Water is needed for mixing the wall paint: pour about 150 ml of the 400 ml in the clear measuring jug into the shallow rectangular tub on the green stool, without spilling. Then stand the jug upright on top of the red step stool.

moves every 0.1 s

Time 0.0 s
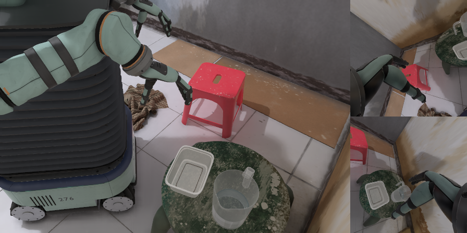C544 R495600362498600500599502513080t513490603i518589604m503589605e413561317 L483602444497600502401497489081t513510603i518411604m503411605e392567465

R499499500 L499499500
R499503500 L499502500e505506510
R499511500500500501500e501510500 L499511500500500501500e512518527
R498519501e501518500 L499520501e518527537
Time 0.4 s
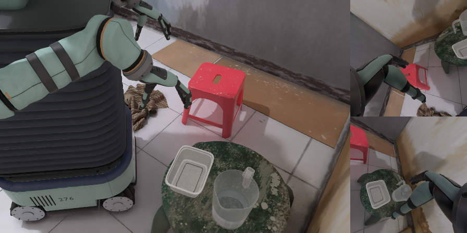C544 R495604362497600500599503513080t513490603i518589604m503589605e413563317 L482606444496600502401496489081t513510603i518411604m503411605e394571471

R499524501e501522500 L499525501e520531538
R499527500500500501500e484528527 L499525500e514529524
R497529499499500502500e480529536 L500520500e507525509
R495528499499500503500e491523519 L500514500e503523500
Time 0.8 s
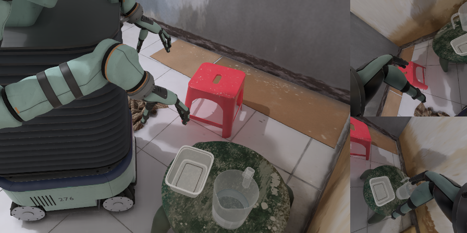C544 R494618362494600499599506513080t513490603i518589604m503589605e408574325 L482617444496600502401496489081t513510603i518411604m503411605e400583482

R496519499e499520505 L500507500500500499500e501522497
R498507500500500501500e501511501 L501500500
L500497500500500499500
L499498500
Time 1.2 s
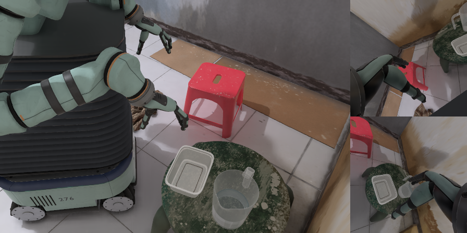C544 R494621362493600499599507513080t513490603i518589604m503589605e408579327 L483618444497600502401497489081t513510603i518411604m503411605e400589481

hold
hold
hold
R501500505503500499500 L499499500
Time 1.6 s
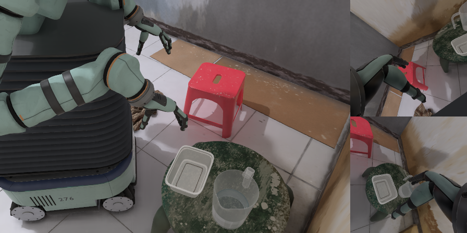C544 R493621362492600499599508513080t513490603i518589604m503589605e408579327 L483618444497600502401497489081t513510603i518411604m503411605e400588481

R503502515508498499500
R504505526514497499500e512503492
R505506536521496499500e516503487
R504505543527496500500e520504485
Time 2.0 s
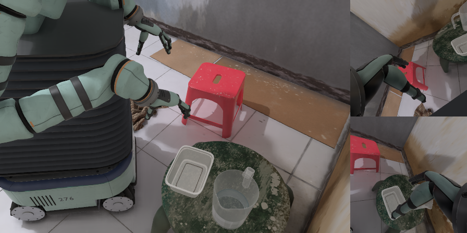C544 R496624377494597524598502519080t513490603i518589604m503589605e412580324 L483618444497600502401497489081t513510603i518411604m503411605e400588481

R504503545532497501500e524504482
R505500543535500503500e528503480
R506497537538503505500e531501479
R510495527538507507500e534499478
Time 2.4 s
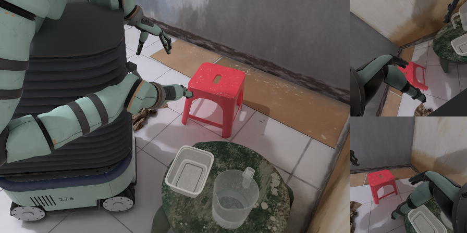C544 R499624396491571570599497516080t513490603i518589604m503589605e423581316 L483618444497600502401497489081t513510603i518411604m503411605e400588481

R517495513537511509500
R524497498535515510500
R532500483532519510500
R539502469528522509500
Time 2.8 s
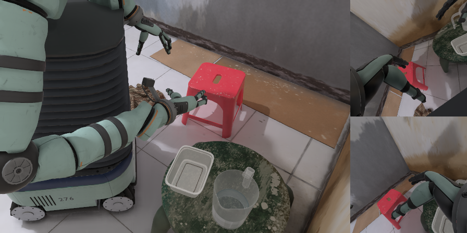C544 R511622395505528596599508493080t513490603i518589604m503590605e438580307 L483618444497600502401497489081t513510603i518411604m503411605e400588481

R543504458524525508500e532492485
R543504451519526505500e528491488
R540504447515525503500e524492491
R535502449512523501500e519492493
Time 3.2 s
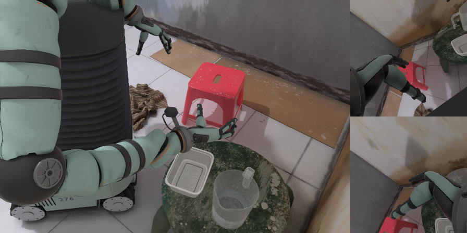C544 R530624373539502592590521462080t513490603i518589604m503590605e451575300 L483618444497600502401497489081t513510603i518411604m503411605e400588481

R528501455509520500500e515494495
R520499464506515499500e511495497
R512498476503510499500e506498498
R505498490501505500500e502500500
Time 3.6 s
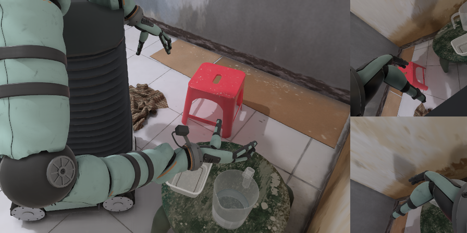C544 R539624359556495583581524447080t513490603i518589604m503590605e456572298 L483618444497600502401497489081t513510603i518411604m503411605e400588481

hold
R499498501
hold
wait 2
R499498501
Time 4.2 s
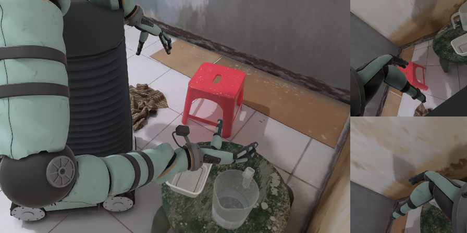C544 R539624359556495582581524446080t513490603i518589604m503590605e456572298 L483618444497600502401497489081t513510603i518411604m503411605e400588481

R498497501
hold
hold
R500498501
hold
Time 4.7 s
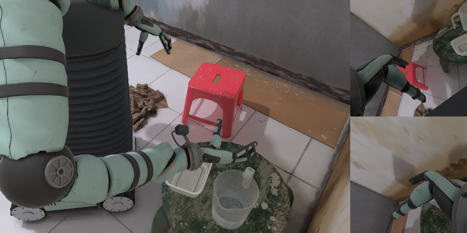C544 R539623359556495582581524446080t513490603i518589604m503590605e456572298 L483618444497600502401497489081t513510603i518411604m503411605e400588481

Rt500502501i500498501m500497500 L500499501
Rt500508501i500492501m500492500 L502499504
R499499500500501501500t500506501i500494501m500499500 L504499508
R500499500499502502500t500517503i500489502m500493500 L507498514
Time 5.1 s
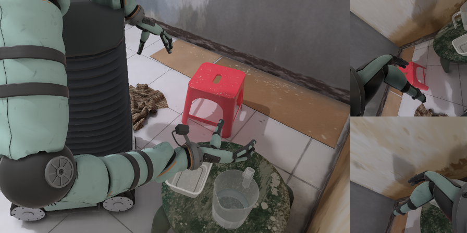C544 R539623359557495582580525446075t513496604i518582606m503584605e456572298 L484618445497600502401497489081t513510603i518411604m503411605e401589482

R500499501499503503500t500504500i500498500m500496500 L511499520
R500499501498504504500i500497500 L513500526
R501500501498504505500t500499500 L514499531
R501501501498505507500t500517500i500489501m500493500 L514499536e511499526
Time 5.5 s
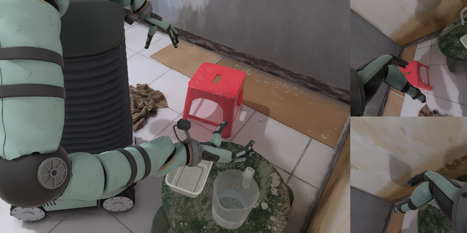C544 R539624359561501579576528441066t513501605i518578606m504581605e454573298 L490618456497600502401497489081t513510603i518411604m503411605e404589487

R501501501497506508500t500502500i500499500m500499500 L513499539
R501500502497507508500t500513499i500493500m500495500 L510499542
R502501502497508508500t500490499i500506499m500502500 L506499543
R502502501496508509500m500501500 L502499544
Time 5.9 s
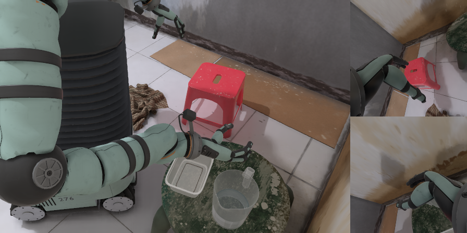C544 R540626359568512572565535432052t513510605i518573606m504577605e452574300 L495618474497600502401497489081t513510603i518411604m503411605e406586501

R502502502496508511500 L498499545e493477537
R503502502496509511500 L492500545
R503502501495510511500 L487500544
R503502502495510512500 L482500542
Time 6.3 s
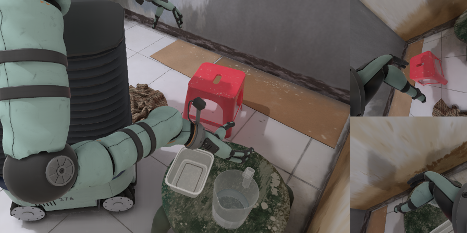C544 R542628359574528561549539422066t513500605i518579606m504578605e456575301 L492619494497600502401497489081t513510603i518411604m503411605e400573516

R503503502496510513500 L479500540
R503503502495510513500 L476499538
R504503502495510513500 L473499535
R504503502495511514500 L472499531
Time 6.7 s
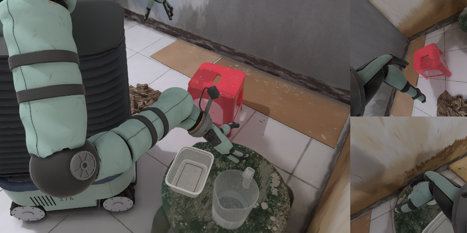C544 R543630360575547547528542414066t513500605i518579606m504578605e462578305 L482619511497600501401497489081t513510603i518411604m503411605e389556523

R504503502495511514500 L472500527
R505503502495511514500 L475499522
R505503502495511514500 L479499518
R505503502495511514500 L484500513
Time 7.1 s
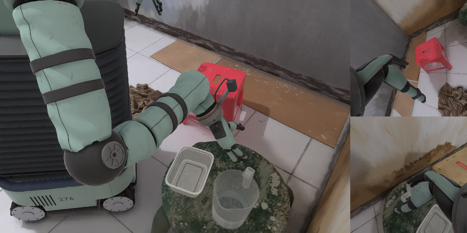C544 R545633360570565531504539408066t513500605i518579606m504578605e472581311 L472619521497600502401497489081t513510603i518411604m503411605e382542525

R505504501494512513500 L489500508
R505504502494512513500
R505503502495511514500
R505503502496510513500 L499498500
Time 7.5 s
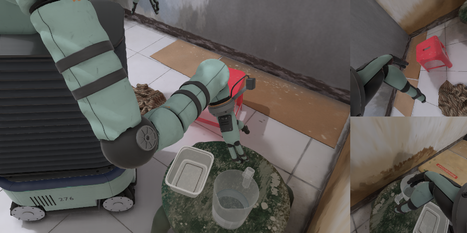C544 R546636360558580514481530407066t513500605i518579606m504578605e483581320 L469619523497600502401497489081t513510603i518411604m503411605e381539525

R505503501495510513500
R505503501495510513500
R505503501496510512500
R505503501496509511500e517498522
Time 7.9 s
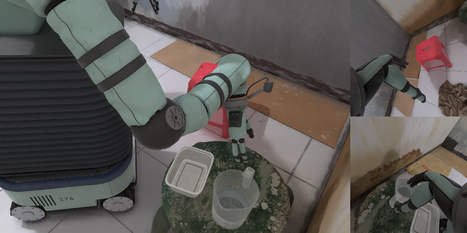C544 R548638361543590500462518409066t513500605i518579606m504578605e494579328 L469619524497600502401497489081t513510603i518411604m503411605e381539525

R505502501496508510500
R504502502497508510500
R503502501497508509500
R503502501497507508500
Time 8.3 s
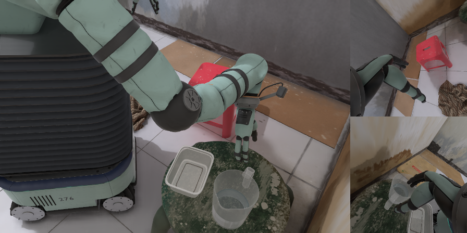C544 R550640361528595491449507414066t513500605i518579606m504578605e501577336 L469619524497600502401497489081t513510603i518411604m503411605e381539525

R503501500497506508500
R503501500498505507500
R502501500498505506500
R501500500498504504500
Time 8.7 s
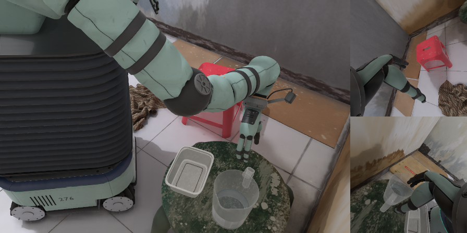C544 R551641361516598485441497419066t513500605i518579606m504578605e506575343 L469619524497600502401497489081t513510603i518411604m503411605e381539525

R501500500499503503500
R500500500500502502500
R500499500500501501500e500502509
R500498500e499502507
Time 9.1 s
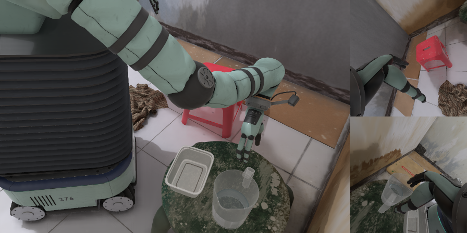C544 R551642361512598483439494421066t513500605i518579606m504578605e507575347 L469619524497600502401497489081t513510603i518411604m503411605e381539525

R499498500500500500500e500501505
Re500501503
hold
R500498499500500500500
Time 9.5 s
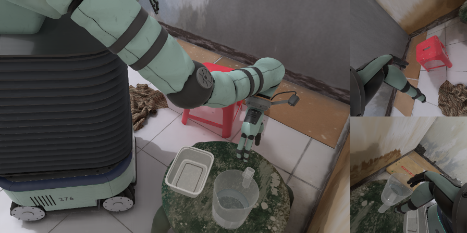C544 R551642362512598483439494421066t513500605i518579606m504578605e506575347 L469619524497600502401497489081t513510603i518411604m503411605e381539525

hold
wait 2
R499498499 L499498499
R499498498 L499497499
hold
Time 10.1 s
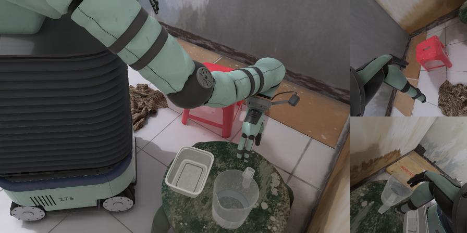C544 R551642361512598483439494421066t513500605i518579606m504578605e507575347 L469619523497600502401497489081t513510603i518411604m503411605e381539524

hold
hold
R499502499e497508505 L499502499
R498510499500500501500e493523506 L499508499500500501500e505505503
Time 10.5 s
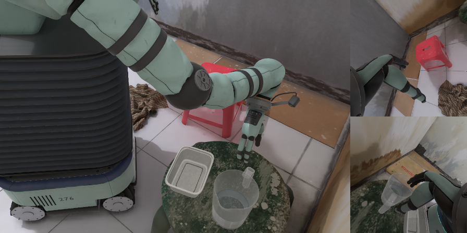C544 R551642361512598483439494421066t513500605i518579606m504578605e506576348 L469620523497600502401497489081t513510603i518411604m503411605e381539524

R497515499e493532504 L499512500e507507504
R500511500e497527499 L500510500e505507502
R502500500500500498500e502511496 L501502499
R501494500 L500497500500500499500
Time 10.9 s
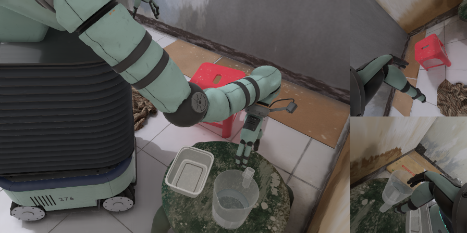C544 R552647361512598483439494421066t513500605i518579606m504578605e505586346 L469624523496600502401496489081t513510603i518411604m503411605e383541525

hold
hold
hold
R499502499
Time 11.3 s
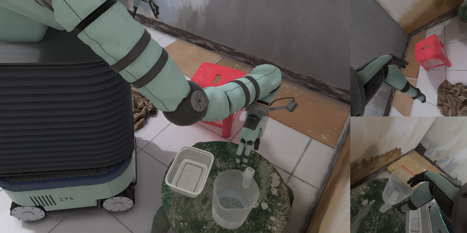C544 R551647361512598483439494421066t513500605i518579606m504578605e505586346 L469624524496600501401497489081t513510603i518411604m503411605e383541525

R500505498
R500510498
R501514498
R501518498499500499500
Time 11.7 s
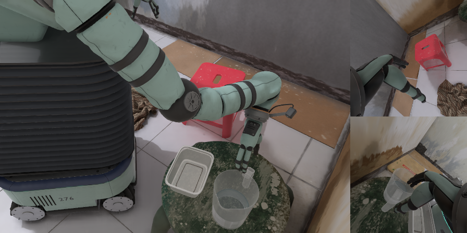C544 R552652360512598483439494421066t513500605i518579606m504578605e502588351 L469624524496600502401497489081t513510603i518411604m503411605e383541525

R500520497
R500521497
R501521497
R501519498
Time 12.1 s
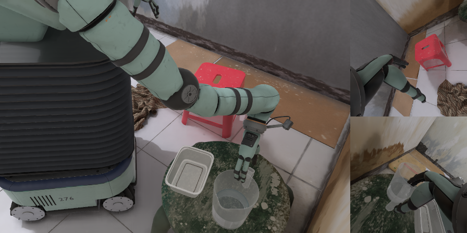C544 R553663359512598482438493422066t513500605i518579606m504578605e502588361 L469624524496600502401497489081t513510603i518411604m503411605e383541525

R500516498
R500511499500500498500
R499506500
R499502499
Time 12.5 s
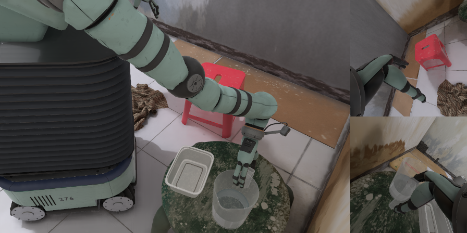C544 R553668359513598482438494422066t513500605i518579606m504578605e505585367 L469624524496600502401497489081t513510603i518411604m503411605e383541525

hold
hold
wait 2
R498497499
R497496499
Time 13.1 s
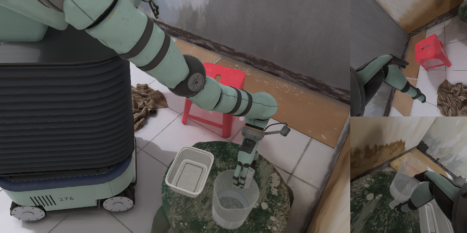C544 R553668359513598482438494422066t513500605i518579606m504578605e506584367 L469624524496600501401497489081t513510603i518411604m503411605e383541525

hold
hold
hold
Rt500501500i500498500m500497500
Rt500503500i500496500m500495500
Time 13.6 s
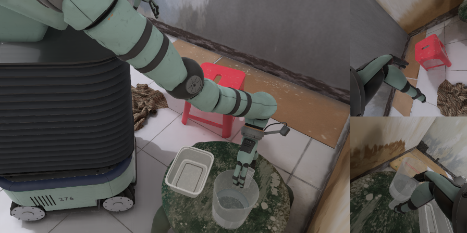C544 R553668359513598482438494422064t513500605i518578606m504577605e505585366 L469624524496600502401497489081t513510603i518411604m503411605e383541525

hold
Rt500503500i500496500m500495500
Rt500503500i500496500m500495500
Ri500496500m500495500
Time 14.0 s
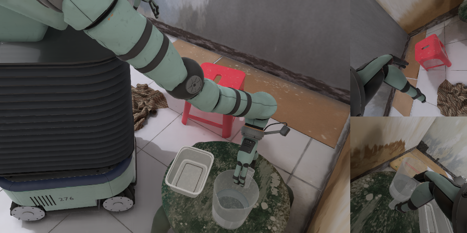C544 R553668359513598482438494422055t513504605i518573606m504571605e505585366 L469624524496600502401497489081t513510603i518411604m503411605e383541525

Rt500503500i500496500m500495500
Rt500503500i500496500m500501500
Ri500496500m500501500
Rt500503500i500496500
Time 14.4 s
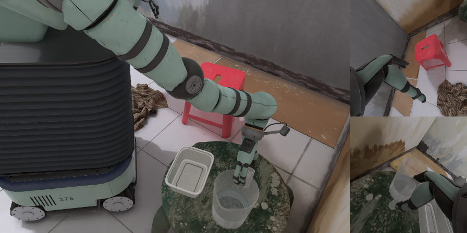C544 R553668359513598482438494422051t513507605i518569606m504572605e505585366 L469624524496600502401497489081t513510603i518411604m503411605e383541525

Rt500503500i500501500
Rt500503500i500501500
Rt500503500
Rt500504500
hold
Rt500504500
